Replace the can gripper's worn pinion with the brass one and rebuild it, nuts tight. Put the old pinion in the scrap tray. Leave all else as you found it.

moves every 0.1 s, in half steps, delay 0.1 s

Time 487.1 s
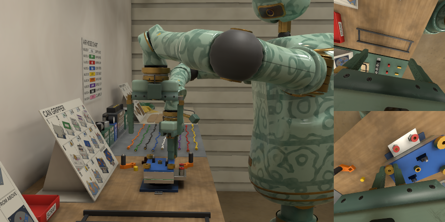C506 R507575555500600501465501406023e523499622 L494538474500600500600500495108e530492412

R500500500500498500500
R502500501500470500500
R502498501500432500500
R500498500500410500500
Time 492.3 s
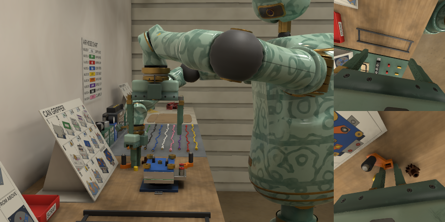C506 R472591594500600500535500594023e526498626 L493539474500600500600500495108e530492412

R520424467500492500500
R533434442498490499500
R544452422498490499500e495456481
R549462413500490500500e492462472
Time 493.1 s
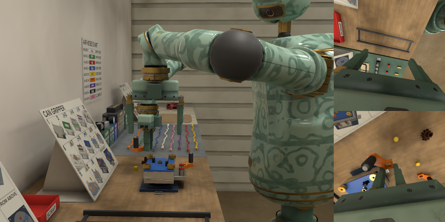C506 R488569566499600500521500598023e524481618 L494538474500600500600500495108e530492412

R551464412498490499500
R551464412500490500500
R551468415500488500500
R547488422498488499500
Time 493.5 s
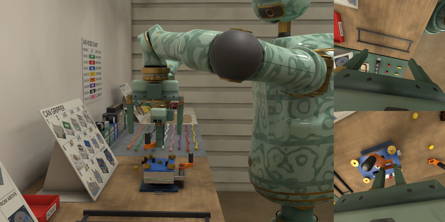C506 R499562546500600500513500599023e522476606 L494539473500600500600500495108e530492412

R540512434498490499500
R522534461498492499500
R507544488
R502538501499498502500
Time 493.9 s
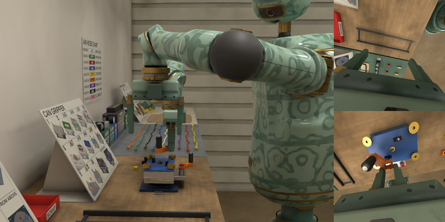C506 R505566535501600500506500600023e519480598 L494539473500600500600500495108e530492412

R499524502
R500512500
hold
hold
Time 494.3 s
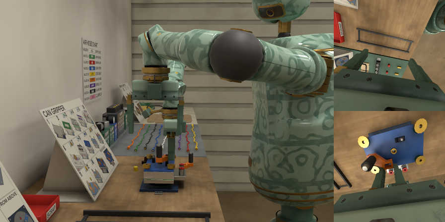C506 R505571535500600500505500600023e518482598 L494538473500600500600500495108e530492412

R502498501
hold
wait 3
R502500501
R502502501
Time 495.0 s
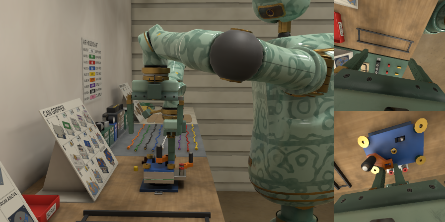C506 R505571535500600500505500600023e518482598 L494539473500600500600500495108e530492412

R500506500
R500508500
R500510500
R500510500
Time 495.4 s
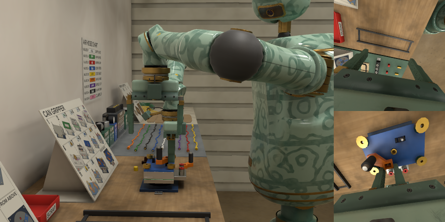C506 R505573535500600500505500600023e518484598 L494539473500600500600500495108e530492412

R502508501
R502508501
R500508500
R501506498
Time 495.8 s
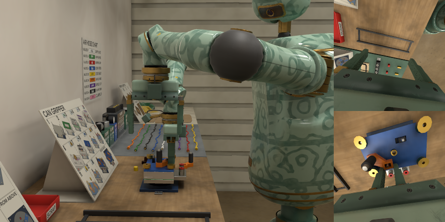C506 R505575535500600500505500600023e518485597 L494538473500600500600500495108e530492412

hold
R502500501
hold
hold
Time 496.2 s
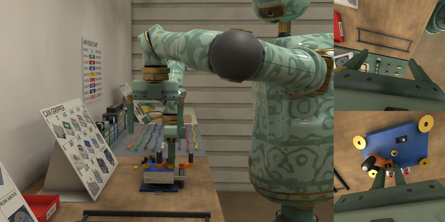C506 R505575535500600500505500600023e518485597 L494539473500600500600500495108e530492412

hold
hold
R499500502
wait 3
R502500501500502500514
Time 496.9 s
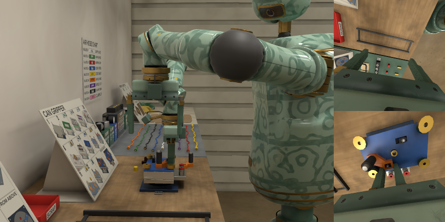C506 R505575535500600500505500600023e518485598 L494539473500600500600500495108e530492411

R502500501500502500507
hold
hold
hold
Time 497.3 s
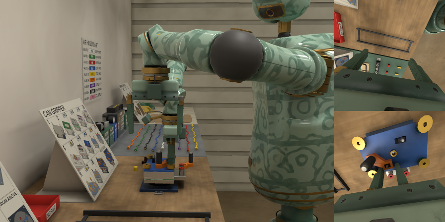C506 R505575535500600500506500600030e518485598 L494539473500600500600500495108e530492412

hold
R500490500
R500474500
R502462513
R507454535500498500500
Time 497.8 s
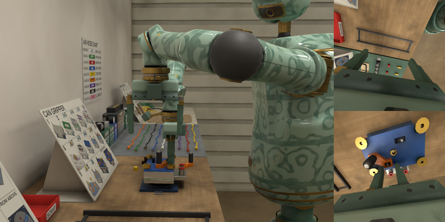C506 R505571536500600500506500600030e519482599 L494539473500600500600500495108e530492412

R512468560
R516496584
R517516595
R517520598
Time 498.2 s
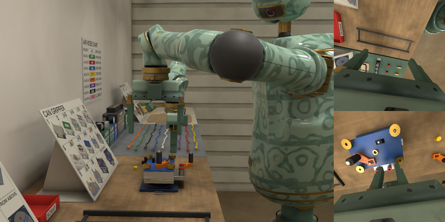C506 R508568553500600499505501600030e524479615 L494539474500600500600500495108e530492411

R517520598
R518520599503500500500
R518522599
R518522599e553532586
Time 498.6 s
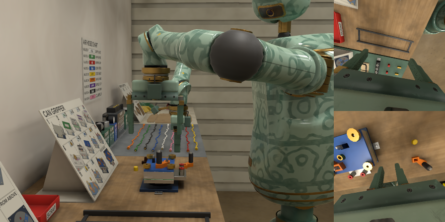C506 R512573574500600499505501600030e533480633 L494538473500600500600500495108e530492411

R516530592e559558589
R514544583e554562572
R509550560503498500500e536556544
R504544529e514542517
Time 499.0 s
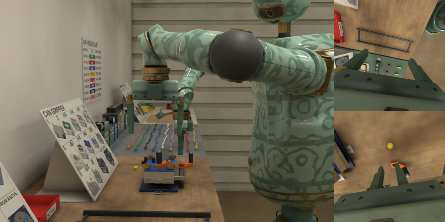C506 R515582591500600499504501600030e544492648 L494538474500600500600500495108e530492411

R502530507
R500512500
hold
hold
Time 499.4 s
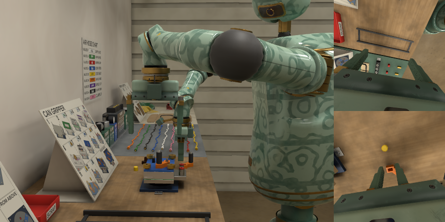C506 R516586592500600500504500600030e544495649 L494538474500600500600500495108e530492412

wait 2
R501514498
R503528500
R503532500
R500528500500502500500
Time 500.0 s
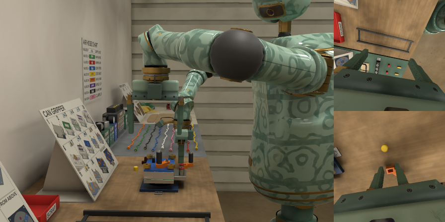C506 R516590592500600500504500600030e543498648 L494539474500600500600500495108e530492412

R500518500
R500508500
hold
hold
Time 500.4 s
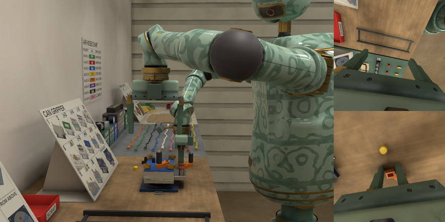C506 R516593592500600500505500600030e543500647 L494538474500600500600500495108e530492412

R500498500500500500470
hold
hold
hold
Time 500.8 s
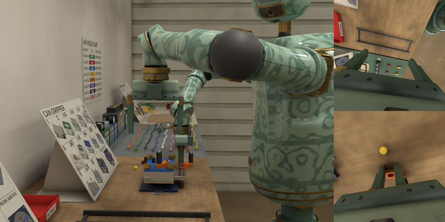C506 R516593592500600500505500600023e543500647 L494538474500600500600500495108e530492412

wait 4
R501480498
R498460493
R480452465
R463450435
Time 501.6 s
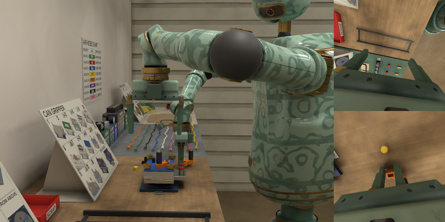C506 R515588591500600500505500600023e541496646 L494538474500600500600500495108e530492412

R452448418
R450450413
R450450416
R450450416497498500500
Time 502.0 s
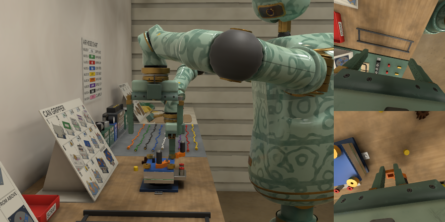C506 R504577573500600501505499600023e529491631 L493539473500600500600500496108e530492412

R450452416
R450452413
R452454415
R454464422
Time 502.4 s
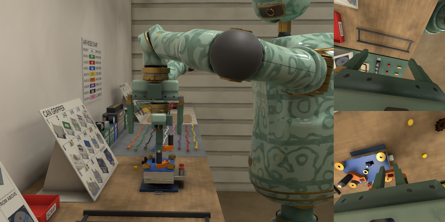C506 R492567555501600500504500600023e521488614 L494539474500600500600500495108e530492412

R470500451
R489536483
R497540500
R502526501
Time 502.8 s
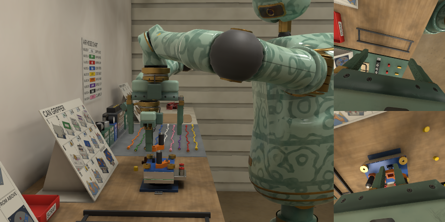C506 R487569546501600500504500600023e518491607 L494539473500600500600500495108e530492412

R502512501
R502504501
hold
hold
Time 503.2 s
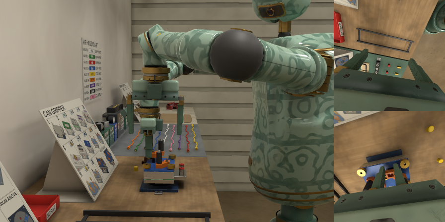C506 R487571546500600500504500600023e518492607 L494538473500600500600500495108e530492412

hold
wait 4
R500502500500498500500
R500506500
R501508498
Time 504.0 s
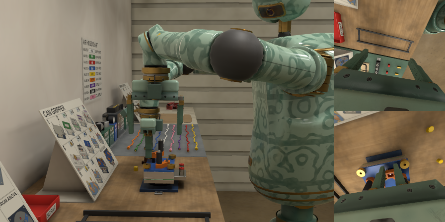C506 R487572546500600500503500600023e518493607 L494539473500600500600500495108e530492412

R503508500
R502510501
R502510501
R500508500
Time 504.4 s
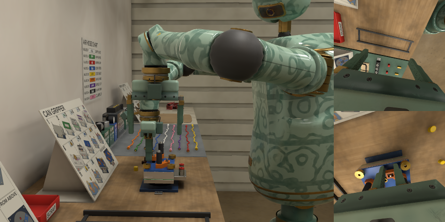C506 R487574546500600500503500600023e518494606 L494539473500600500600500495108e530492412

R500508500
R501506498
R503502500
R502498501
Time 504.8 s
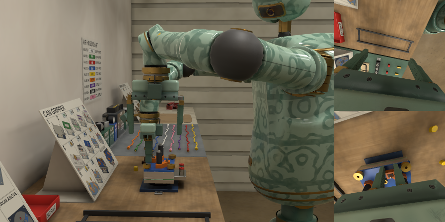C506 R487575546500600500503500600023e518495606 L494538474500600500600500495108e530492412

hold
hold
hold
hold
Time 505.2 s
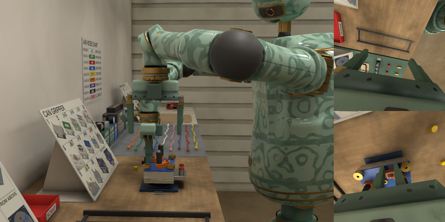C506 R487575546500600500503500600023e518495606 L494539473500600500600500495108e530492412

hold
R501500498500500500514
R501500498500500500507
hold
hold
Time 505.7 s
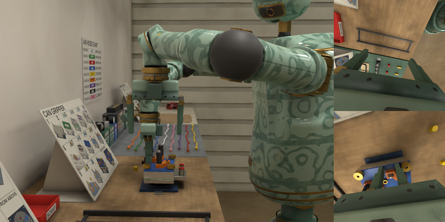C506 R487575546500600500503500600030e518495606 L494539473500600500600500495108e530492412

R502498501
hold
R500488500
R500472500
R503446500
R502418501
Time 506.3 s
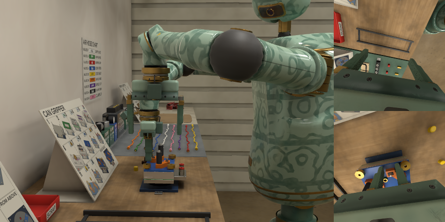C506 R487571546500600500503500600030e519491607 L494539473500600500600500495108e530492412

R507418519500500500503
R518446547
R526486572501502498495
R527528583
